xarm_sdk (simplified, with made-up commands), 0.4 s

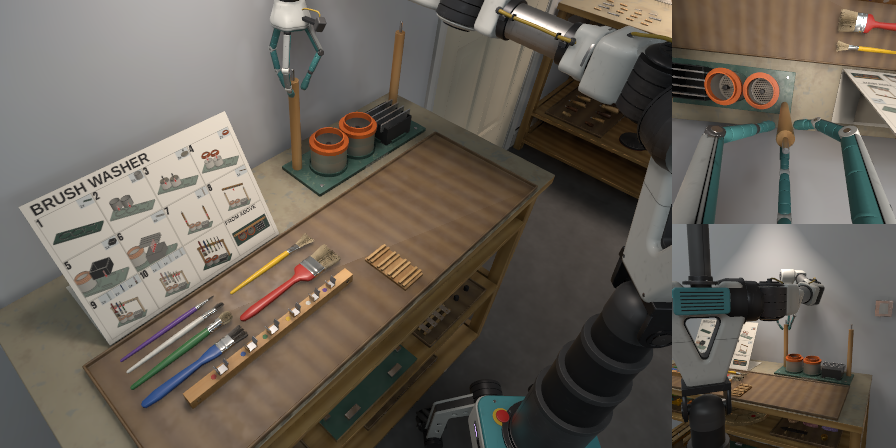R 642 -519 250, 0 0 -100, 93 37 0, 32, tips 0 -22 199, 20 11 199, -19 12 200. Base. Camera 532 499 851, 0 -70 -72, -100 -2 2
arm.set_servo_cartesian([641.9, -519.3, 250.1, -180.0, 0.0, 111.8])
arm.set_gripper_position(158)
arm.move_thumb(0.0, -22.2, 199.1)
arm.move_index(20.3, 11.5, 199.5)
arm.move_middle(-18.9, 12.0, 199.6)
base.move(0.0, 0.0, 0.0)

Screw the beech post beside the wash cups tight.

arm.set_servo_cartesian([641.7, -518.5, 249.4, -179.9, -0.1, 115.3])
arm.set_gripper_position(184)
arm.move_thumb(0.0, -25.3, 199.0)
arm.move_index(22.5, 12.4, 199.5)
arm.move_middle(-21.2, 12.9, 199.5)
base.move(-0.1, 0.2, 0.0)
